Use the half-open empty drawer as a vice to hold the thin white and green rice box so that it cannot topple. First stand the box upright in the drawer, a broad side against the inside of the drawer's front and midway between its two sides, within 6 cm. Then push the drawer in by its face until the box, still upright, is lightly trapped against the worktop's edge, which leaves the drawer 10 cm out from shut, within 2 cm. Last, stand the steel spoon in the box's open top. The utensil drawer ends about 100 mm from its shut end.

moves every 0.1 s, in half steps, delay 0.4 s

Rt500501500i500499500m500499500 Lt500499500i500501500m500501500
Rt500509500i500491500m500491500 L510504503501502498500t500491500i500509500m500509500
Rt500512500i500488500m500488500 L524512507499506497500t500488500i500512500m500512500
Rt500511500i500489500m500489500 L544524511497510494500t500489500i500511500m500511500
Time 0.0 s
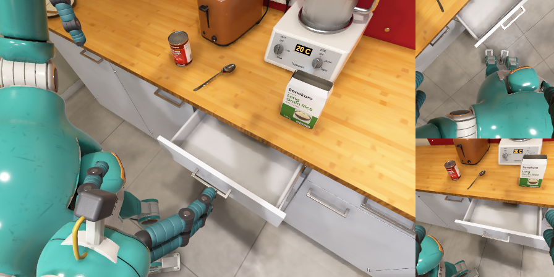C559 R474576276516559579595514471126t500425646i512574647m488574647e465600183 L442556347500600500517500401126t500575645i512426647m488426647e404535399

Rt500508499i500490499m500490499 L561534514497514489500t500491500i500511500m500511500
Rt500507500i500489500m500489500 L574540515498518487500t500493500i500504500m500504500
Rt500506500i500489500m500489500 L586542515496520486500t500494500i500504500m500504500e525520512
Rt500506500i500488500m500488500 L591546515496520486500t500498500i500500499m500500499e526520510
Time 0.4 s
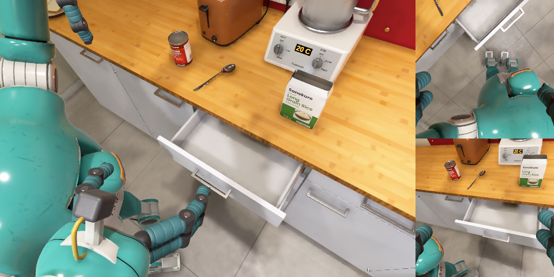C559 R474576276516559579595513471109t500436646i512562647m488562647e465600183 L447559348503600499512499401110t500564646i512437647m488437647e406537401

Rt500507500i500489500m500489500 L590546517497520485500t500498501i500507500m500507500e526522510
Rt500508500i500489500m500489500 L591546518497520485500t500501500i500503500m500503500
Rt500508500i500488500m500488500 L593546519497520485500t500499500i500503501m500503501
Rt500508500i500488500m500488500 L592548516496520484500t500486500i500511501m500511501
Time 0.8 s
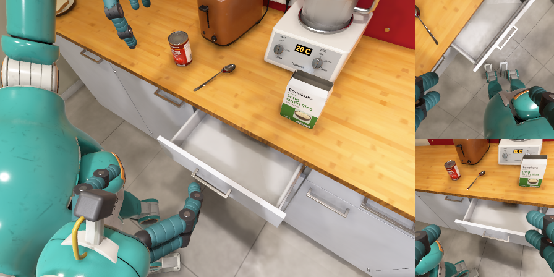C559 R474576276516559579595513471089t500444646i512550647m488550647e464600183 L465568351511599496498496400097t500557646i512443647m488443647e412541403

Rt500509500i500488500m500488500 L590550517496520484500t500498499i500500499m500500499
Rt500509500i500488500m500488500 L590550517497520485500t500493500i500506500m500506500e527526506
Rt500510500i500488500m500488500 L594550517497520485500t500506499i500494499m500494499
Rt500512500i500487500m500487500 L594548517497520485500
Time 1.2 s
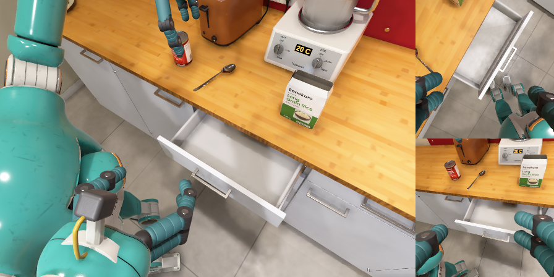C559 R474576276516559579595513471067t500453646i512536647m488536647e465600183 L485578355521597491482495402089t500554646i512448647m488448647e419547405

Rt500512500i500489500m500489500 L591546522497520485500
Rt500512500i500494500m500494500 L590544524496520484500i500498500m500498500
Rt500513500i500496500m500496500 L590548524496520484500
Rt500507499i500498499m500498499 L591552522497520485500e543538490
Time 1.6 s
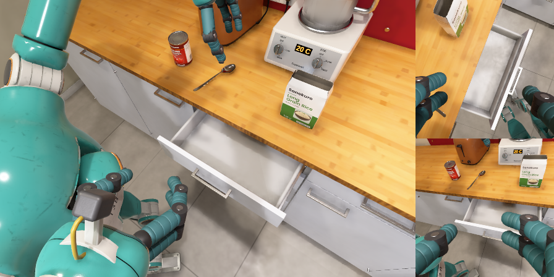C559 R474576276516559579595513471041t500464646i512523647m488523647e464600183 L506589359529594485467495406088t500553646i512448647m488448647e427554405

Rt500508497i500492497m500492497 L595552520497520485500e548540481
Rt500504500i500499500m500499500 L591554518496518486500
Rt500507498i500495499m500495499 L585556516497514489500
Rt500515494i500490496m500490496 L575562518498508492500
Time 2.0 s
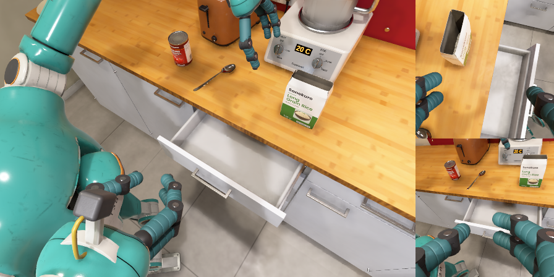C559 R474576276516559579595513471020t500478646i512516647m488516647e465600183 L525599364536590478452497412092t500555645i512446647m488446647e436562404

Rt500501501i500502501m500502501 L567558515499506495500
L551544511
L534530505501500498500
Ri500504501m500504501 L518516501
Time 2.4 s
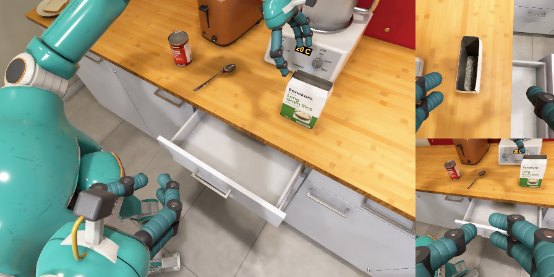C559 R474576276516559579595513471006t500487643i512510645m488510645e464600183 L544612367540587471443499418092t500555645i512446647m488446647e448573398

hold
hold
L500502500t500498500i500501500m500501500
L504512493t500493500i500505500m500505500
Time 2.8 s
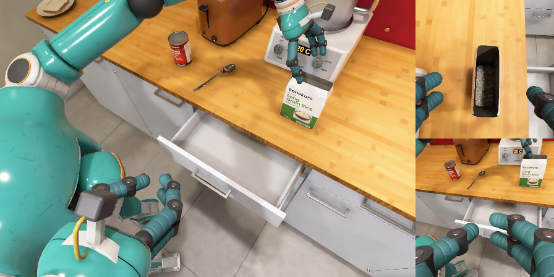C559 R474576276516559579595513471013t500484646i512514647m488514647e464600183 L552619369541587471442500419092t500555645i512446647m488446647e454579391

L507526488t500494500
L508544486t500496500i500505500m500505500
L507554488i500505500m500505500
L508558491i500505500m500505500
L507556495t500499500i500504500m500504500
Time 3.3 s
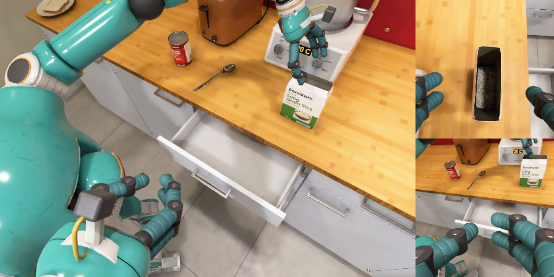C559 R474576276516559579595513471014t500484646i512515647m488515647e464600183 L553621368541586471442500419086t500551645i512448647m488448647e455581391

L504544498t500497500i500503500m500503500
L501530498t500496500
L501514498t500498500i500503500m500503500
L500506500t500490500i500509500m500509500
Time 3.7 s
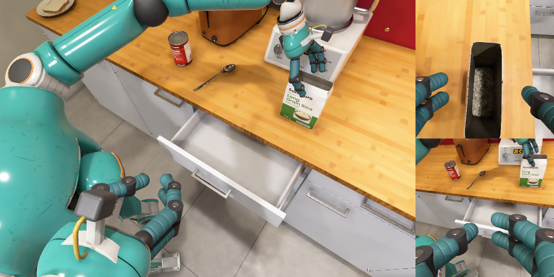C559 R474576276516559579595513471014t500484646i512515647m488515647e464600183 L554632366541587471442500419078t500549645i512454647m488454647e456587391

Lt500498500i500502500m500502500
Lt500501500i500498500m500498500
Lt500504500
Lt500502500
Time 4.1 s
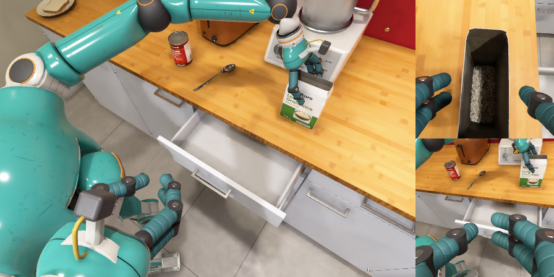C559 R474576276516559579595513471014t500484646i512515647m488515647e464600183 L555638365541586471442500419072t500546645i512457647m488457647e457588392

Lt500495500i500505500m500505500
Lt500495500i500505500m500505500
Lt500495500i500505500m500505500
Lt500495500i500505500m500505500
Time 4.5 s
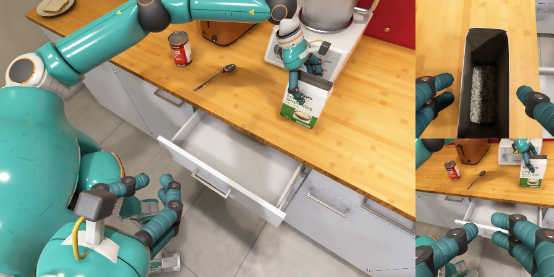C559 R474576276516559579595513471014t500484646i512515647m488515647e464600183 L555638365541586471442500419071t500545646i512457647m488457647e457588392

Lt500495500i500505500m500505500
Lt500495500i500505500m500505500
Lt500495500i500505500m500505500
Lt500495500i500505500m500505500
